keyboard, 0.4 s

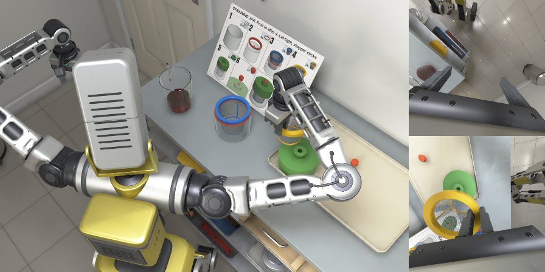R 157 1009 739, 0 100 0, -71 0 -70, 15. L -476 970 933, 0 100 0, -97 0 24, 110. Base. Camera 1229, -6 81 58, 100 7 0

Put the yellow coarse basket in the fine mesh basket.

R> a45 r16 w28 x7
